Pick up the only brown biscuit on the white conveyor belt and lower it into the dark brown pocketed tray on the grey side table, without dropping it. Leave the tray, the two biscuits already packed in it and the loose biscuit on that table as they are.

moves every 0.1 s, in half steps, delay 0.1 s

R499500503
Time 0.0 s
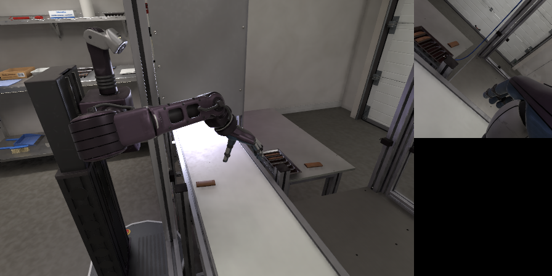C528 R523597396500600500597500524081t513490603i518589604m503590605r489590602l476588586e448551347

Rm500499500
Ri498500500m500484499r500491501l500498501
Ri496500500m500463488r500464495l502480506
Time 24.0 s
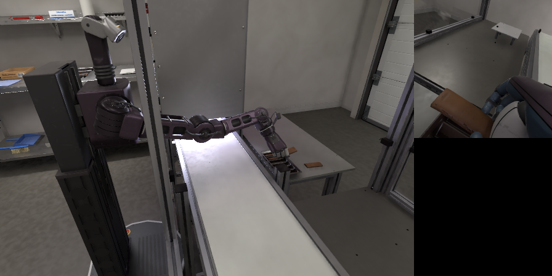C528 R577640459537591519530508405017t514516590i515554592m505537557r492535551l482533546e491600446

R498536501e500538500
R498534501e500540500
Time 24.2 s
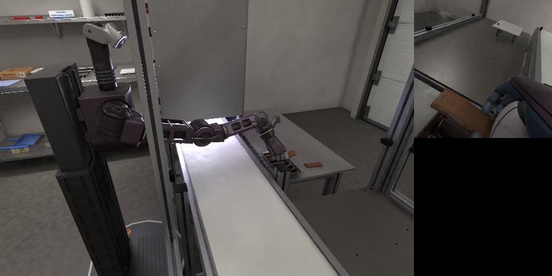C528 R577644459537591519530508405017t514516590i515554592m505537557r492535551l482533546e491604446

R498528501e500540500
R496520501e500532500
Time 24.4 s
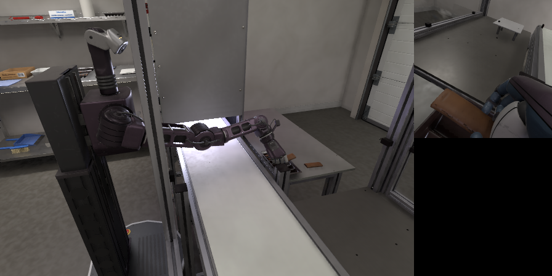C528 R577648459537591519530508405017t514516590i515554592m505537557r492535551l482533546e491609446

R496514501e500518500
Re501508502
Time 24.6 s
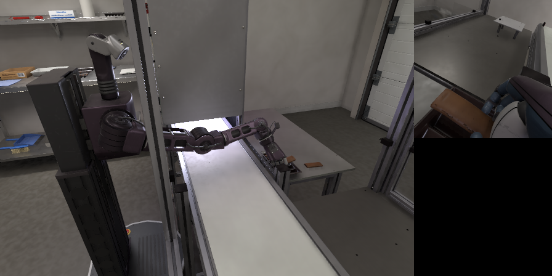C528 R577650459537591519530508405017t514516590i515554592m505537557r492535551l482533546e491611446

hold
hold
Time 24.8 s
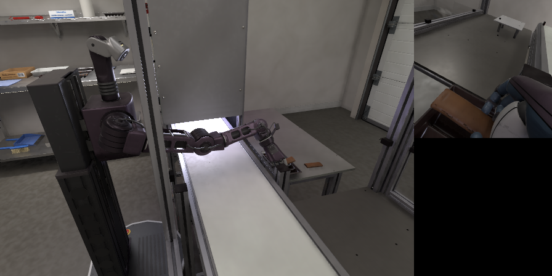C528 R577651459537591519530508405017t514516590i515554592m505537557r492535551l482533546e491611446

hold
R498502501
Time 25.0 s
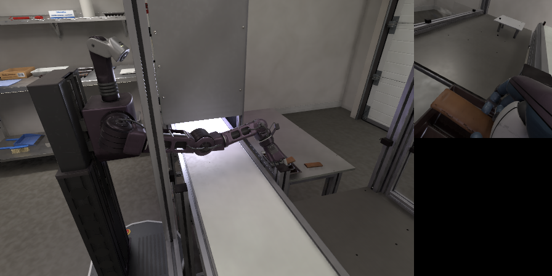C528 R577650459537591519530508405017t514516590i515554592m505537557r492535551l482533546e491611446

R497510499
R499516496
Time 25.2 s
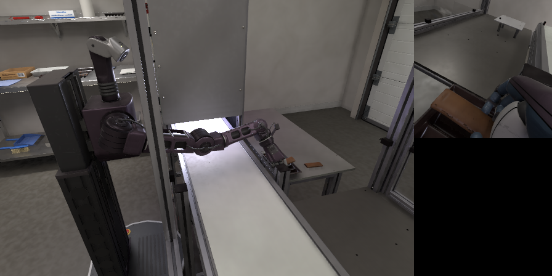C528 R577651459537591519530508405017t514516590i515554592m505537557r492535551l482533546e491612446

R499520496
R497518499
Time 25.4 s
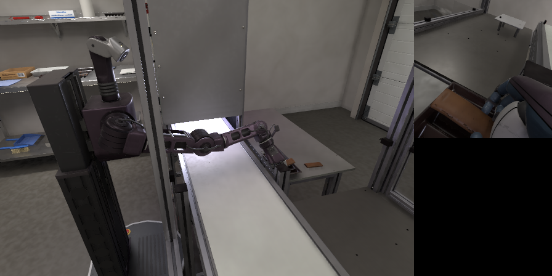C528 R577653459537591519530508405017t514516590i515554592m505537557r492535551l482533546e491611446

R497518497
R499514496e507500489
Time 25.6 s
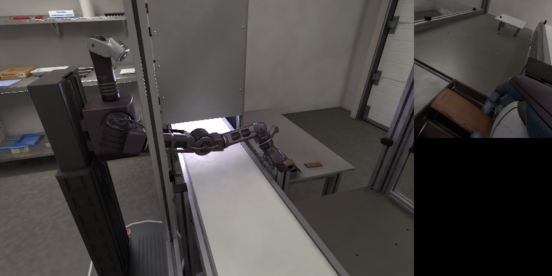C528 R577655459537591518530507405017t514516590i515554592m505537557r492535551l482533546e491611446

R501508496t499502500i500496499e507500489
R501502496m500500499r500500499l500501499
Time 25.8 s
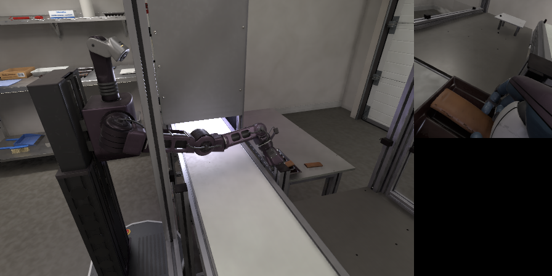C528 R577656459537591518530507405017t514516590i515554592m505537557r492535551l482533546e491611445

Rt499503499i500496498m500500498
Rt500503499i501495498r500500498
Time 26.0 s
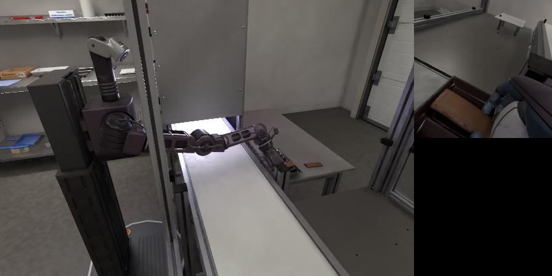C528 R577656459537591518530507405017t513516591i514554592m505537556r492535550l482534545e491611445

Rt500502499i501496498l500500499
Rt500501500i500498500m500500501r499500500l500499500
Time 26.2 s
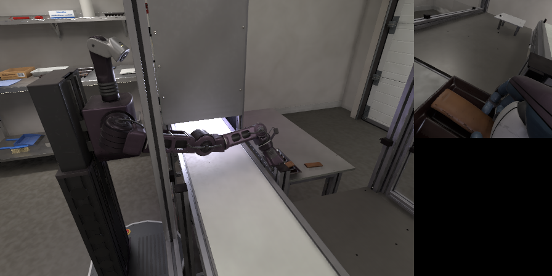C528 R577656459537591518530507405017t514517591i515554592m505537556r492535549l482534545e491611445

R499498498t500498500i500501500r500500501l500500501
R500494500t499496500i499503500
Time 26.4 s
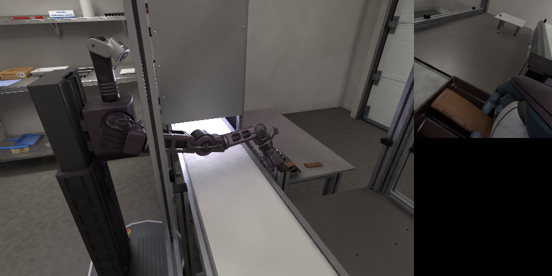C528 R577656459537591518530507405017t514517591i514554593m505537556r491535549l482534545e491611445

R499486503t499494500i500505499
R499466504502498499500t499492502i499513499m500499503r500499502l500500501
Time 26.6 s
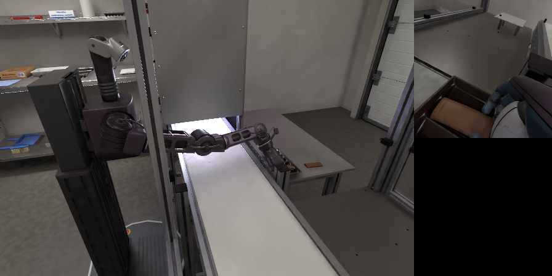C528 R577655459537591519529508405021t513513591i514557592m505537557r492535550l482534546e491611445

R498450507502494499500t499497500i499511499m500499504r500498503l500500501e490504519
R498436507501490497500t500500499m500499505e481506535
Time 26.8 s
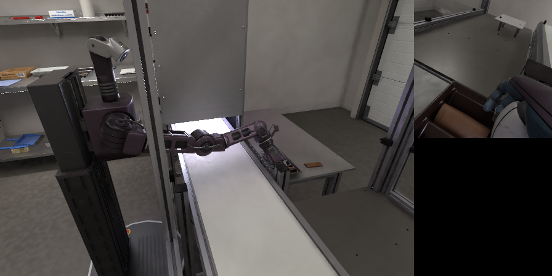C528 R577650460537591520531508405029t513509592i514565592m505537559r492534552l482534546e490612446

R497430503501488496500m500500503r500499502l500500501e479506537
R498438501501488496500r500500502l500500501e486500526
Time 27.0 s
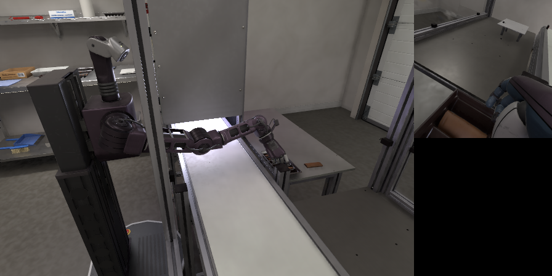C528 R577642460537590522536508407029t513511591i513568591m505536562r492533553l482534547e488612450

R497454499501488496500r500501502l500499503e492500518
R498474501
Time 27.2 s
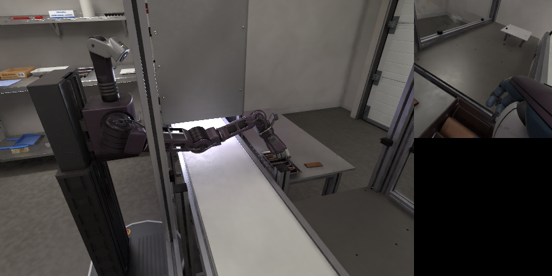C528 R577637460537590524540508409029t513511590i513568591m505536562r492533554l482534548e487612452

R498490501
hold
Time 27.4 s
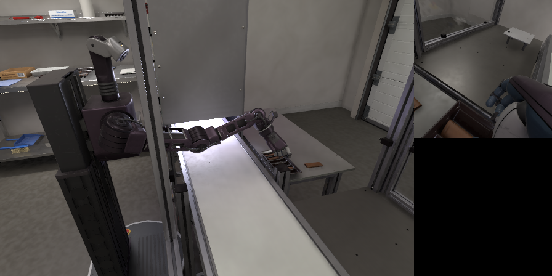C528 R577636460537589525541508409029t513511590i513568591m505537562r492534555l482533550e487612453

hold
hold
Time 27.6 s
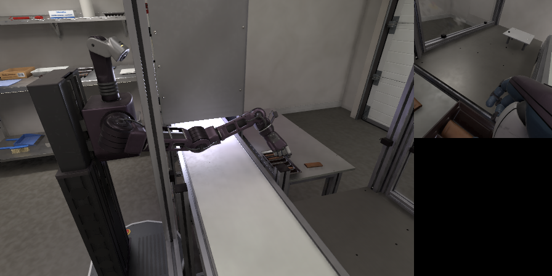C528 R577636460537589525541508409029t513511590i513568591m505537562r492534555l482533550e487612453

hold
hold
